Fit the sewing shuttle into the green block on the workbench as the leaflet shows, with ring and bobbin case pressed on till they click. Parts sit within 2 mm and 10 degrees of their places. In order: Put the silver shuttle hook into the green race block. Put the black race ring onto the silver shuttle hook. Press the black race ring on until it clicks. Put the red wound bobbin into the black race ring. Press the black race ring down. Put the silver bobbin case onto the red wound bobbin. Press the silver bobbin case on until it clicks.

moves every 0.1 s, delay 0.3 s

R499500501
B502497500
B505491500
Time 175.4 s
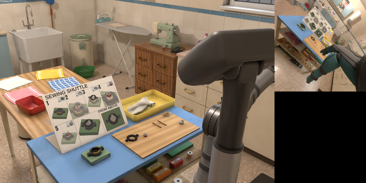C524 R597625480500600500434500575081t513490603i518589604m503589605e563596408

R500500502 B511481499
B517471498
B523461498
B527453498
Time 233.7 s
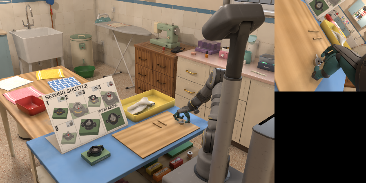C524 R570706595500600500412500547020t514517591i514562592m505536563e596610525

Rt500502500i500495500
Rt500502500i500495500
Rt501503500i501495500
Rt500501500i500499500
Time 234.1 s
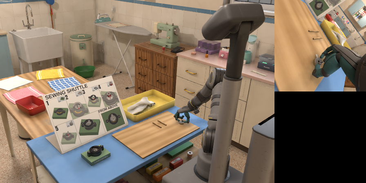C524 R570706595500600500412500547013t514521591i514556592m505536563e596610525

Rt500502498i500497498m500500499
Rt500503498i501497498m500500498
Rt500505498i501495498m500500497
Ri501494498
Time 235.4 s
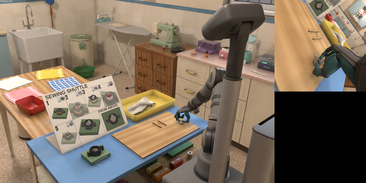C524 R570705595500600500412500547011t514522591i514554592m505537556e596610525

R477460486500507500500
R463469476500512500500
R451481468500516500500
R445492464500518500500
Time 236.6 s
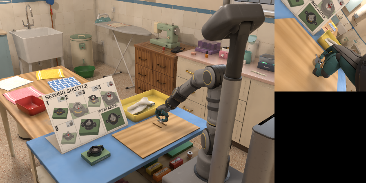C524 R535690572501600500437500577011t514522591i515554592m505538554e581597496

R466499479500511500500
R462500476500513500500
R454500471501516500500e479503496
R447500467501519500500
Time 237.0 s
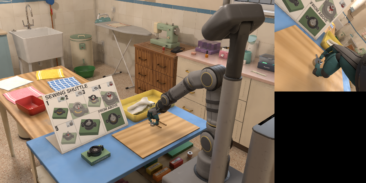C524 R523690564500600499447501585011t514522591i515554592m505538554e578596494

R442499463501520500500
R441499462501520500500
R441500462500519501500
R442500461500519501500
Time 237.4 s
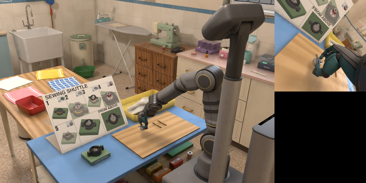C524 R508691554501600499463501593011t514522591i515554592m505538554e570598493

R442500462500519501500
R442500462500519500500
R442500462500519500500
R445501464500518500500
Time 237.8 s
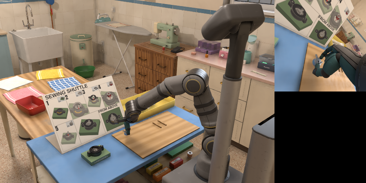C524 R488690541500600500486500599011t514522591i515554592m505538554e556603493

R450501467500516501500
R458503473500514501500
R466506478500511501500
R476508484500508501500
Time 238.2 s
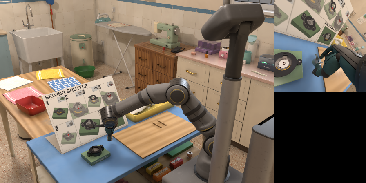C524 R469691528501600500508500600011t514522591i515554592m505538554e539615491

R486509491
R494507496500502500500
hold
R500502500
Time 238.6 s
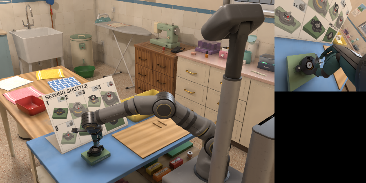C524 R458693520501600500521500598011t514522591i515554592m505538554e530626488

hold
R501500501500500501500
hold
hold
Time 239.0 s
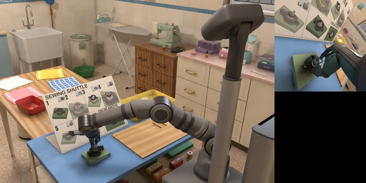C524 R457695519501600500522500598011t514522591i515554592m505538554e530628488

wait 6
R501499501500499500500
R501499500500497500500
R501500500500496500500
R501503500500496500500
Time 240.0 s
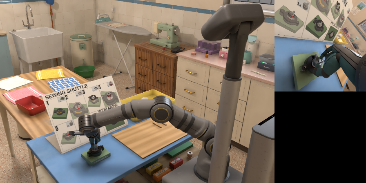C524 R457695519500600500522500598011t514522591i515554592m505538554e530627488

R501505500500497500500
R501507500
R501507501
R501507501
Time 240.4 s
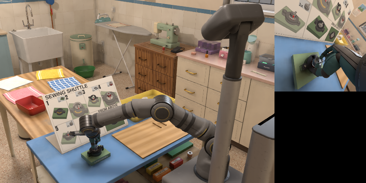C524 R457695519500600500518500598011t514522591i515554592m505538554e530626488

R501506501
R501499501
R500497501
hold
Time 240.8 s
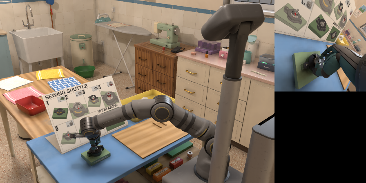C524 R457697519500600500517500599011t514522591i515554592m505538554e530627488

hold
hold
hold
R501495500
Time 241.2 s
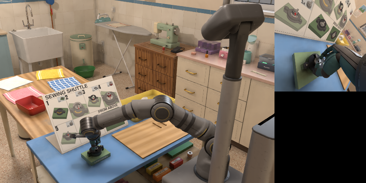C524 R457697519500600500517500599011t514522591i515554592m505538554e530627488

R501491500
R501489500
R501491501
R501494501
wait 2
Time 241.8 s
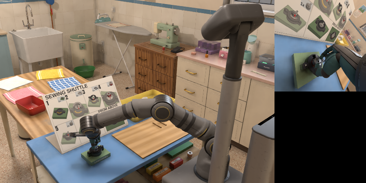C524 R457695519500600500517500599011t514522591i515554592m505538554e531625488

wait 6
R500500501
R500502501
R500504500
R500506500499501500500
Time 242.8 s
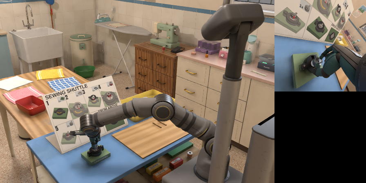C524 R457694519500600500517500599011t514522591i515554592m505538554e531625488

R500506500
R500506501
R501506501
R501507501
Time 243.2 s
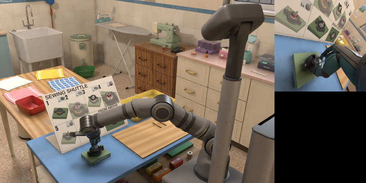C524 R457696519500600500517500598011t514522591i515554592m505538554e530626488

R501507501
R501507501
hold
hold
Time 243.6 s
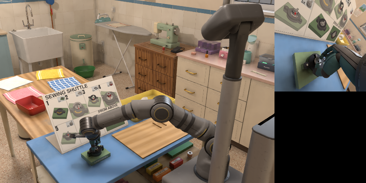C524 R457698519500600499518501598011t514522591i514554592m505538554e530627488

R500499501
hold
hold
hold
hold
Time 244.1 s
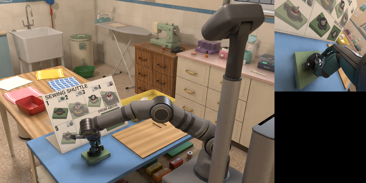C524 R457699519500600499518500598011t514522591i515554592m505538554e530627488

hold
R501500500t499506498i501493497m500500499
Rt500501500i500499500m500500499
Rt500499500i500501500m500500501
Rt500498500i500502500m500500501
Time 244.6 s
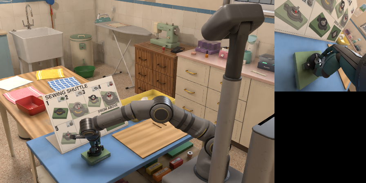C524 R457699519500600499518501598011t514522591i515554592m505538553e530627488

Rt500497500i500503500
Rt500497500i500504500
Rt500494500i499508500m500499502
Rt499494499i498508499m500499505
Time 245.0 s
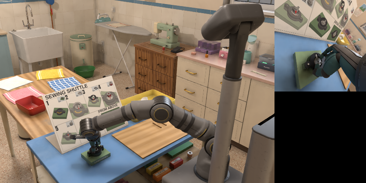C524 R457699519500600499518501598013t514520591i515555592m505538554e530627488

Rt499496499i498508499m500500505
Rt500500499m500500505
R500498501t500503500m500500504
R500495501
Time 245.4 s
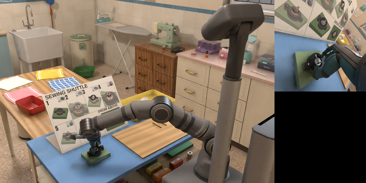C524 R457699519500600499518501598023t513514591i514563591m505537558e530627488

R501491500t500503500i500497500m500500502
R502490499t501508500i501490501
R503491498501500500500t501510500i501489501
R504495498t501509500i501488500
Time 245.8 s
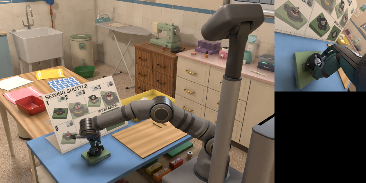C524 R457698519500600499517501598021t513517591i513565591m505537562e530627488

Ri501494500
R503500500t501504500i501495500
Rt500504500i500496500
R501500500t500497499i501495498
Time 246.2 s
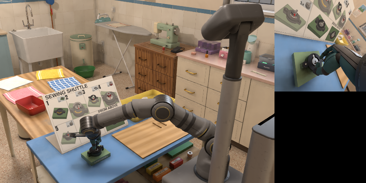C524 R458696518500600500517500598005t514527591i515552592m505537562e531625487

Rt500495500i500499500
Rt500501500i500499500
Rt501506498i501495498m500500499
Rt502515492i503487492m500500497
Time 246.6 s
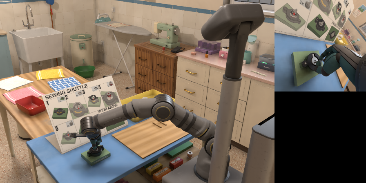C524 R458696518500600500517500598003t515527590i516548591m505537562e531625487

Rt500501500i500501500m500500501
R501502501t499498502m500500501
R501504501
R501506501
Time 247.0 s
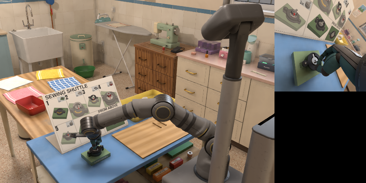C524 R458696518500600500517500598000t516533588i516543588m506537561e531625487

R500507501
R500507501
R500507501i500500501
R500499501i499501501
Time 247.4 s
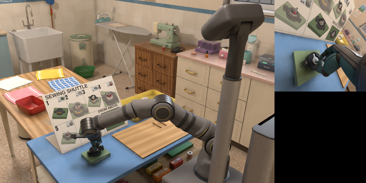C524 R458697518500600500517500598000t515531590i516548591m505537562e531626487

Rt500502500i500498500
Rt501506498i501495498m500500497
R501500501t501508496i501493496
Rt501507497i501494497
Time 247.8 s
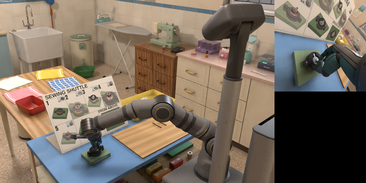C524 R458697518500600500518500598000t514531590i515548591m506537562e531626487

Rm500500497
R501497501t499496502i499504503m500500502
R501490501m500499503
R502481500t500493502i499507502
R504470500t500489502i499510501m500500502
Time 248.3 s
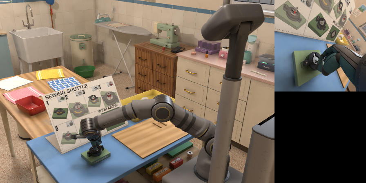C524 R458697518500600500517500598000t515535588i516544589m506537558e531626487

R509462498t499485501i498514500
R515457497t499483502i498517500
R522457495t498484503i498518504
R526462494t499483508i499518510
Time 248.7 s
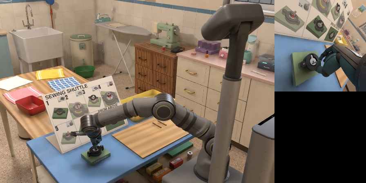C524 R459691518500600500517500598005t515527591i515553592m506536562e533622487

R527468494t499484511i499513512
R524475494t500489509i500507508
R519480496i500502504
R514486497i501500501
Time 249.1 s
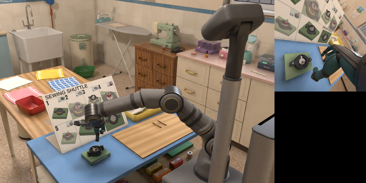C524 R466677516500600500517500598037t513507597i512576599m506536562e542612486

R509490499
hold
Rt500499500
hold
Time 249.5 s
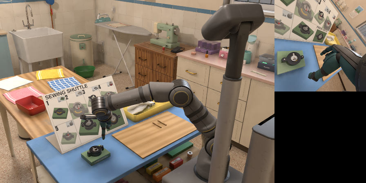C524 R472671514500600500517500598047t513498604i513580605m506536562e547608485

R501500501
hold
hold
hold
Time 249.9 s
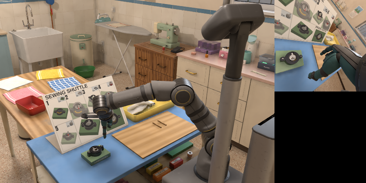C524 R473670514500600500517500598048t513498604i513580605m506536562e548608485

hold
hold
hold
hold
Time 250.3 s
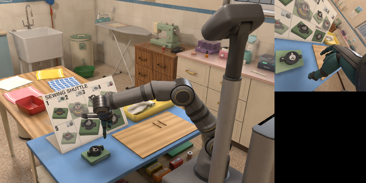C524 R473670514500600500517500598048t513498604i513580605m506536562e548608485

hold
hold
hold
hold
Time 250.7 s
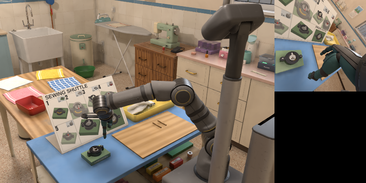C524 R473670514500600500517500598048t513498604i513580605m506536562e548608485

done
